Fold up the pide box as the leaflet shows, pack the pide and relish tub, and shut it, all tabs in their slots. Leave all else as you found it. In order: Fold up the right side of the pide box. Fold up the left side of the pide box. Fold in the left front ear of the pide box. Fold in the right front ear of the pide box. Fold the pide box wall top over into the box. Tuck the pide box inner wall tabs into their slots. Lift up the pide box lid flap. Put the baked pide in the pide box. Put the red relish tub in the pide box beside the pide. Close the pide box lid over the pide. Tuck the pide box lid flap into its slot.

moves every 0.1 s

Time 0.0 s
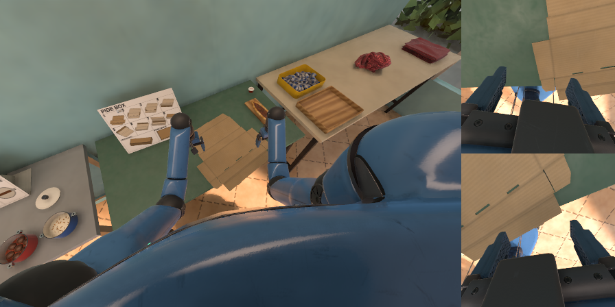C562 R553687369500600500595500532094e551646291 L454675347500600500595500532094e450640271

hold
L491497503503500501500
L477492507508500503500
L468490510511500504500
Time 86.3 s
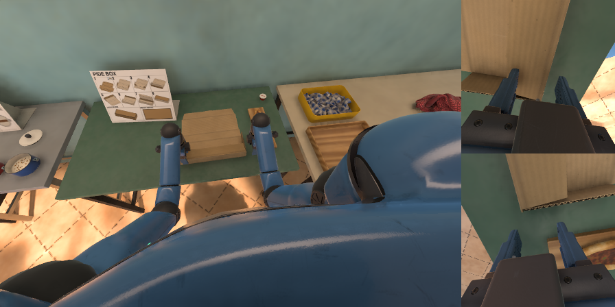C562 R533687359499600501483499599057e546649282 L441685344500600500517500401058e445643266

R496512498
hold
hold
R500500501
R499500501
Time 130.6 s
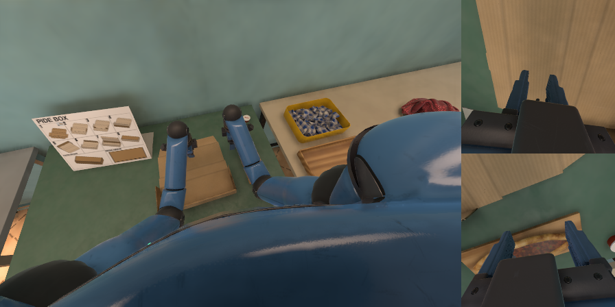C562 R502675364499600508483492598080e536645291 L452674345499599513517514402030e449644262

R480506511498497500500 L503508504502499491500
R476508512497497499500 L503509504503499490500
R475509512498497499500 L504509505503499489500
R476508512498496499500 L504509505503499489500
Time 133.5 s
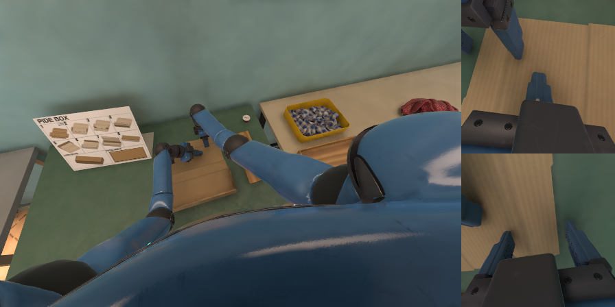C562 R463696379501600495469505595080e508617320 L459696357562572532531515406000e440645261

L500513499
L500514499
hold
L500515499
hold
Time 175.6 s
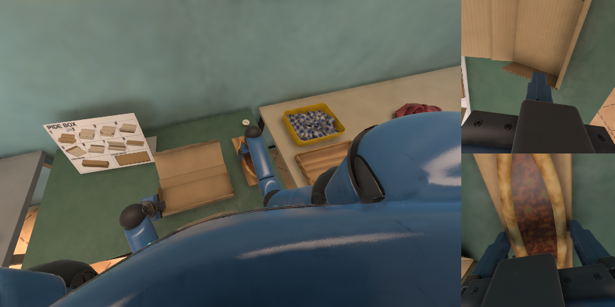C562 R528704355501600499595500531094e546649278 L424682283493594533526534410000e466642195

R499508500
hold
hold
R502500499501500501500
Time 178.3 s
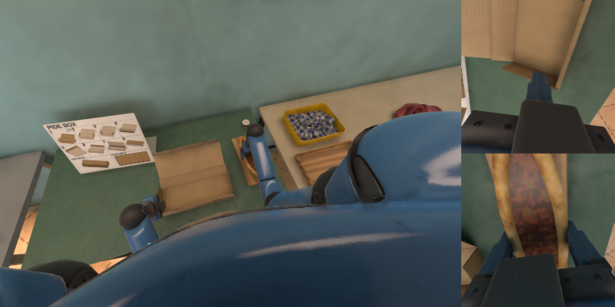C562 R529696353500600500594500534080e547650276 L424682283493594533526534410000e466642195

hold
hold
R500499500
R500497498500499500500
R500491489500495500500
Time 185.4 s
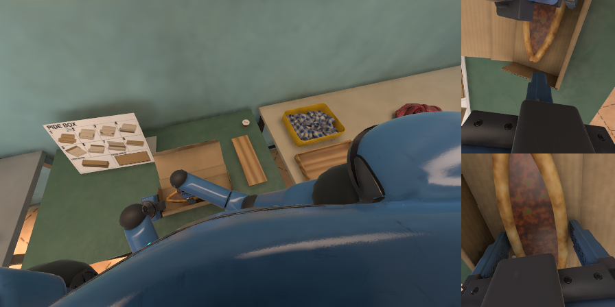C562 R450709302500600501473499596093e524647272 L424682283493594533526534410000e466642195

R501495500
R500490500
R501482500
R501478500
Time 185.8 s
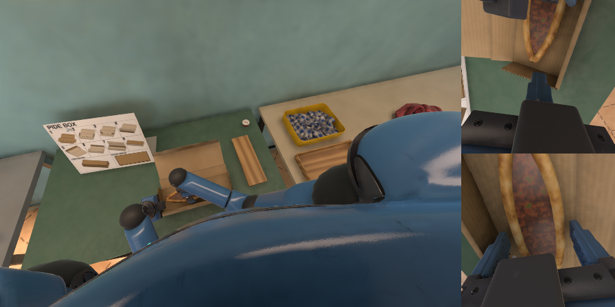C562 R450703302500600501473499596093e525647272 L424682283493594533526534410000e466642195

R501486500
hold
hold
R506484502500501501500
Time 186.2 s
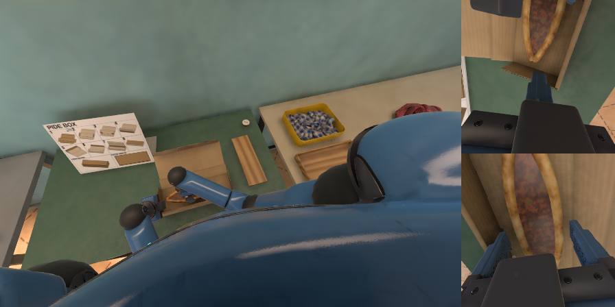C562 R451700302500600501473499596093e525647272 L424682283493594533526534410000e466642195

R513471504500503502500
R521476506499505502500
R527485507499508502500
R532491509500511502500
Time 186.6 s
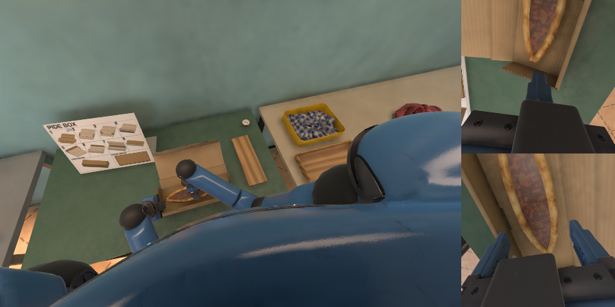C562 R461690305496600500483499598093e532649271 L424682283493594533526534410000e466642195

R535494511500512503497
R536496513499513503500
R536497515500514503500
R535497516500514503500
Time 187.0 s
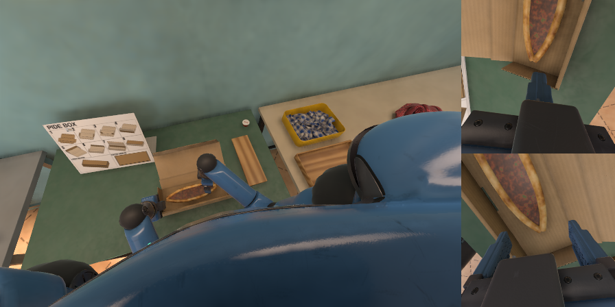C562 R477688311491600501503499600090e544651266 L424682283493594533526534410000e466642195

R533497516500514503497
R531498517501515503500
R530499519501515503500
R528499521501515503500
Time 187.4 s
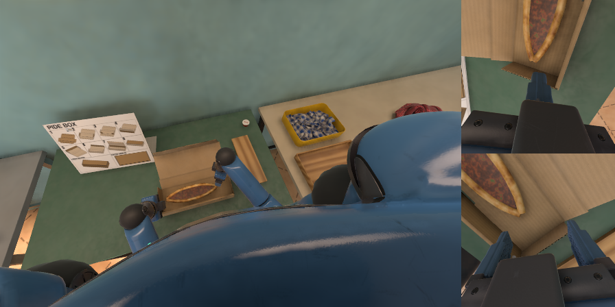C562 R491687320486599504526500597087e551651261 L424682283493594533526534410000e466642195

R527499522502515503500
R527500522502514503500
R528500524502514503497
R528500527502515503500
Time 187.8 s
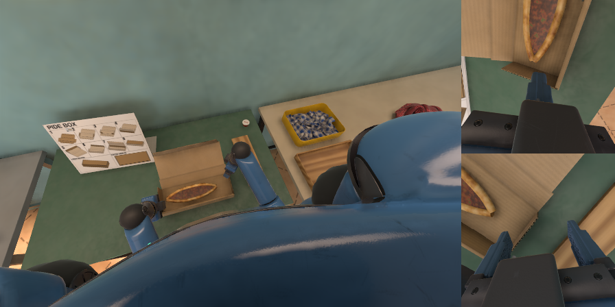C562 R503687330482598510547500588087e553651258 L424682283493594533526534410000e466642195

R528500529502515502500
R526500530502514502500
R524501531502514502500
R523500531502514502500
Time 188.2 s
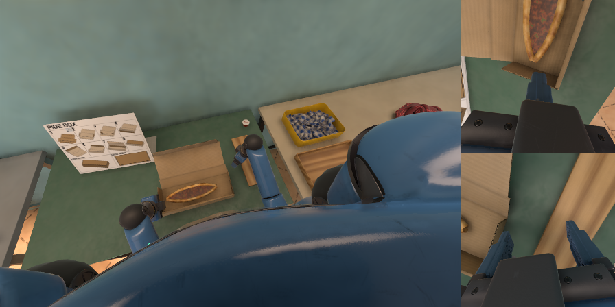C562 R515687344481597516566500576084e551651260 L424682283493594533526534410000e466642195

R521498532503514502500
R519498532503513501500
R517499533503513501497
R515501534502513502500
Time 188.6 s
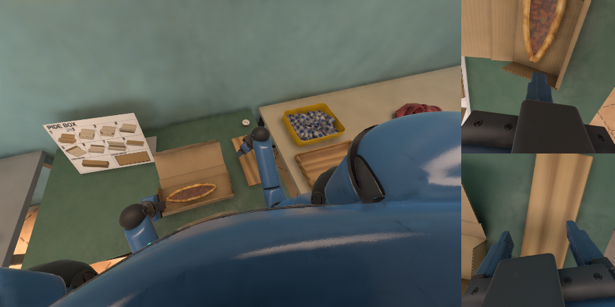C562 R523687358482595524580500560084e549651267 L424682283493594533526534410000e466642195

R513503536502513501500
R512503537503512501500
R512503537503512501500
R510504537502512501500
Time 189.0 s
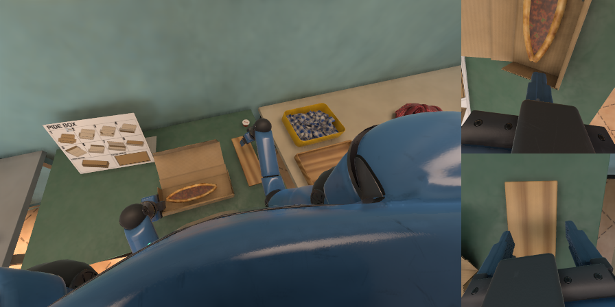C562 R528689375485594530590500544081e548649278 L424682283493594533526534410000e466642195

R508504538502511501500
R506504538503510500500
R503504539503510500503
R501504539502509501500
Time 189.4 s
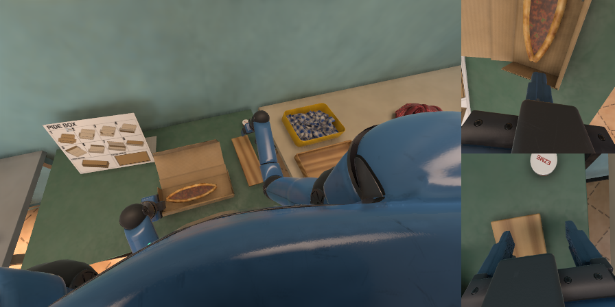C562 R530691393489593535596500529081e546646291 L424682283493594533526534410000e466642195

R499504538502508501500
R498505537502508500497
R497506535502507500500
R495506534502506500500
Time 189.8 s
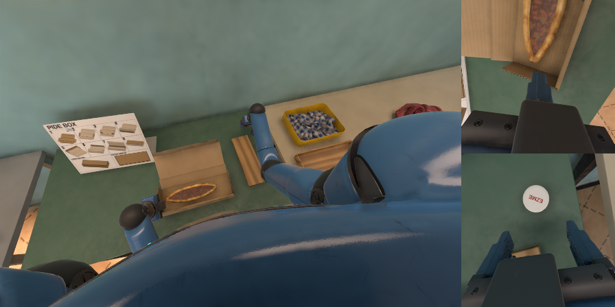C562 R530694409493592538598500518084e544640305 L424682283493594533526534410000e466642195

R493505532501505500500
R495502520501503500507
hold
hold
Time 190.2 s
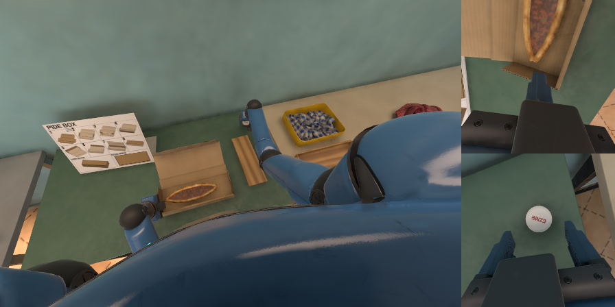C562 R528695416495592539599500514079e543634314 L424682283493594533526534410000e466642194

hold
hold
R499500500
hold
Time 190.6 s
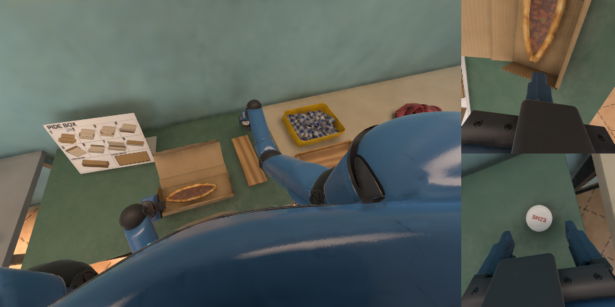C562 R528695416494592539599500514081e542634314 L424682283493594533526534410000e466642195

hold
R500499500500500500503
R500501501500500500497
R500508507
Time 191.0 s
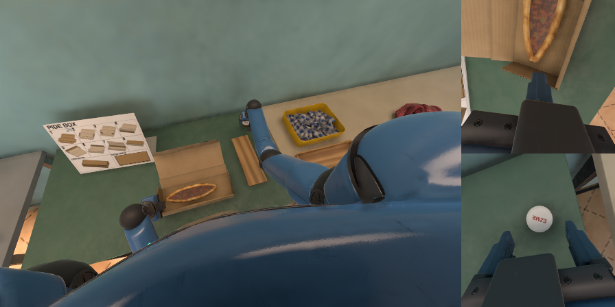C562 R528695417494592539599500514084e542634314 L424682283493594533526534410000e466642195

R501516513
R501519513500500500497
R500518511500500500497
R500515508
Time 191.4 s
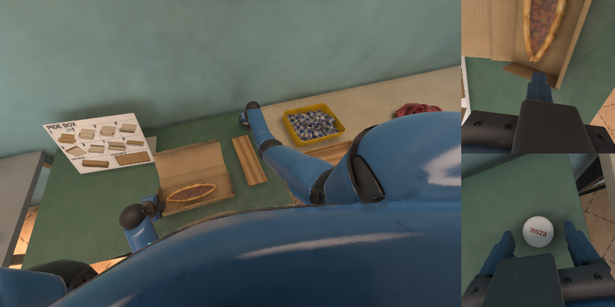C562 R528704422495592539599500514079e542628322 L424682283493594533526534410000e466642195

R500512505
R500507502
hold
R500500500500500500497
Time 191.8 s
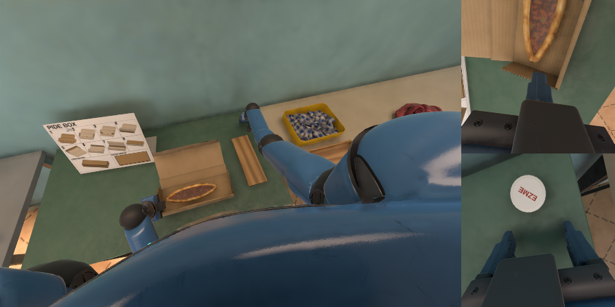C562 R528706423495592539599500514072e541625326 L424682283493594533526534410000e466642195

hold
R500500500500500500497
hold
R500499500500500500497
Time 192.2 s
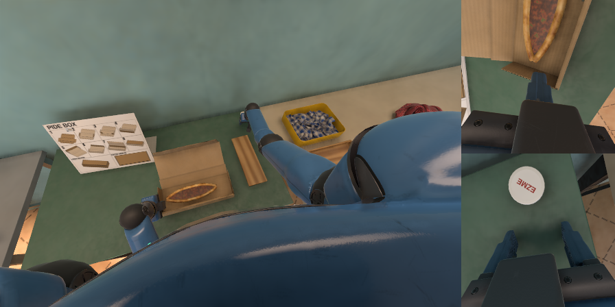C562 R528707423495592539599500514066e541624326 L424682283493594533526534410000e466642195

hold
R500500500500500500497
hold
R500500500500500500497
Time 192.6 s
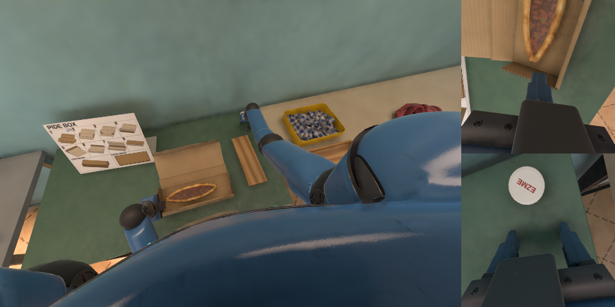C562 R528707423495592539599500514060e541624326 L424682283493594533526534410000e466642195

R500499500501500500517 L501500500
R499498502503500501500 L507502501502501499500
R499497504506500501500 L515504501503502497500
R499496506508500501500 L521505501504502496500
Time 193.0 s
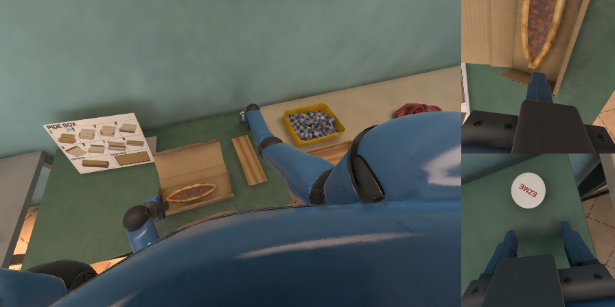C562 R528706424494589545599500514076e541626324 L428683283496593536525536410000e466641192

R499496505508500501500 L524506501505503495500
R499495505508500501500 L527505501506504494500
R500496504508500501500 L529505501506504494500
R500496505508500501500 L530506501506504494500
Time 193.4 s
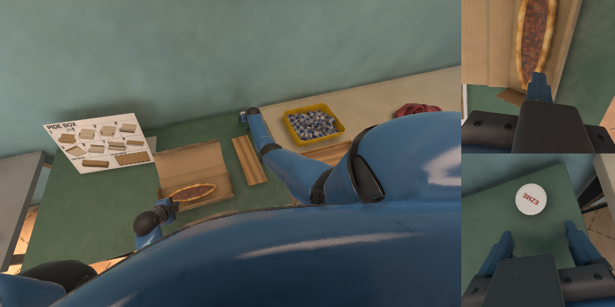C562 R527704427492583555599500514080e542630319 L441686284506590544523542412000e464638184

R500496505507500501500 L531506501507504493500
R499497503505500501500 L532505502507504492500
L532505502507504493500
R500500500 L531505502507504494500
